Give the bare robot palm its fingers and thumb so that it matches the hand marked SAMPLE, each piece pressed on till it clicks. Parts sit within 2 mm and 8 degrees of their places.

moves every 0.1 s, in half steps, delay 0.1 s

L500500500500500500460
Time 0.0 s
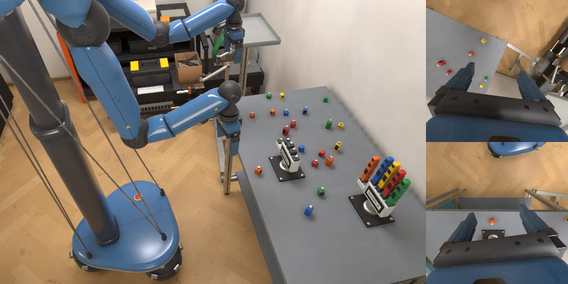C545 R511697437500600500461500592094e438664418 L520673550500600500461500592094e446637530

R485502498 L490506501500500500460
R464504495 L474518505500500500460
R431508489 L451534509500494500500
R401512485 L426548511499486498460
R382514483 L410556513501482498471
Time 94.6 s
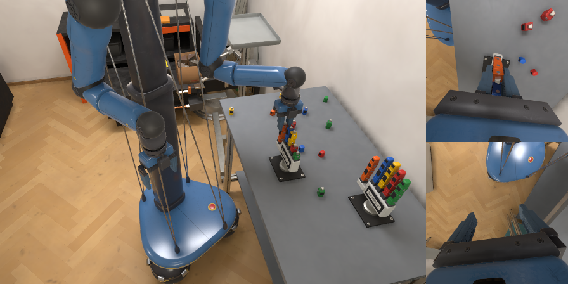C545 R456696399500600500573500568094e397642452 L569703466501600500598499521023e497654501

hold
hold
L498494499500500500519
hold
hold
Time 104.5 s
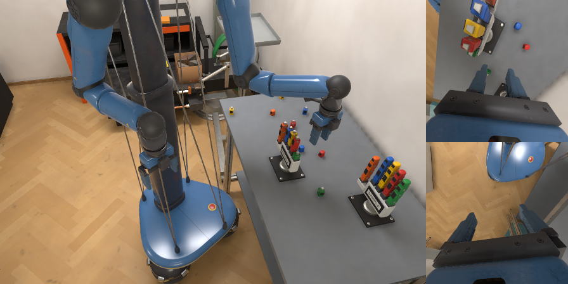C545 R456695398500600500573500568094e397642452 L600696443499600500584500554042e532652482

L582544582499452498500
L571542589499452498500
L562542595499452498500
L556542603501452498500
L549542607501456498500
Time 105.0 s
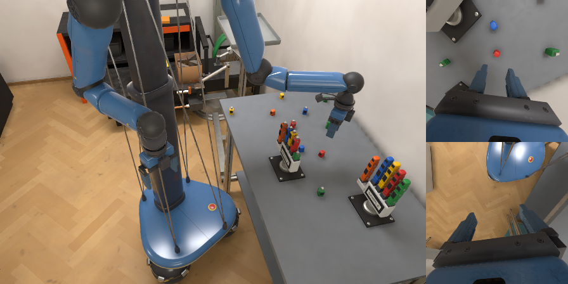C545 R456695398500600500573500568094e397642452 L619708468500600500552501586042e542650487

L544540611502460499500
L540540612500466500500
L539538610499472498500
L535532600501484498500
L528526584
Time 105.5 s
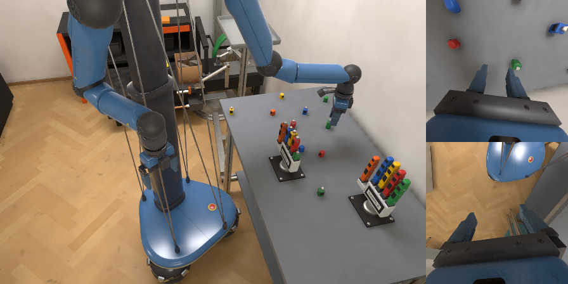C545 R456695399500600500573500568094e397642452 L631718497500600499525501597042e552646495

L520520559
L512512536
L504504515
L499500504
hold
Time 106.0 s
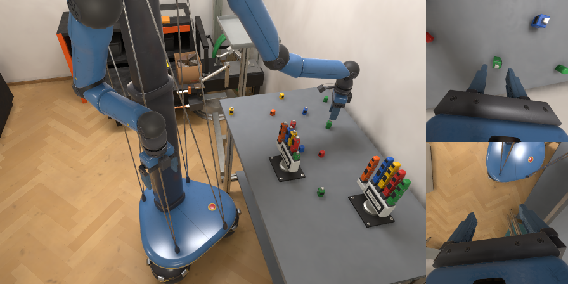C545 R456695399500600500573500568094e397642452 L634721506500600500525500597042e556643499

L500500500500498500500
hold
L500500500500500500500
hold
hold
L499520498
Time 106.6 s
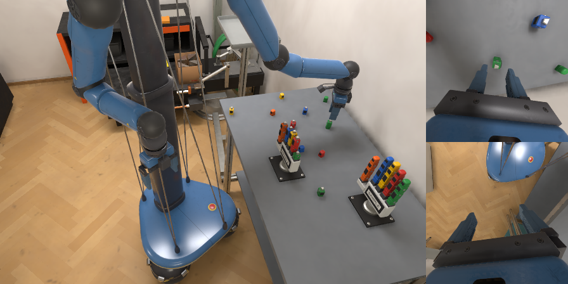C545 R456695399500600500573500568094e397642452 L634721506500600500525500597042e556643499

L500540500
L500552500
L500554500500500500490
L500540500
L500522500
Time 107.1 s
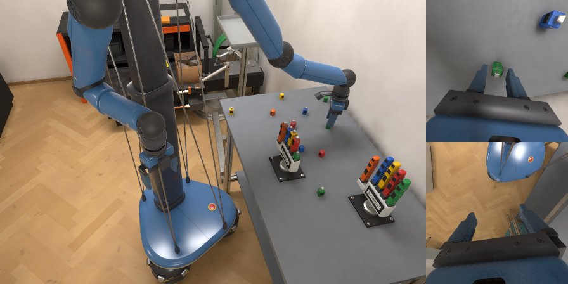C545 R456695399500600500573500568094e397642452 L633733506500600500525500597042e562639499

L500508500
hold
hold
L500500500500500500468
hold
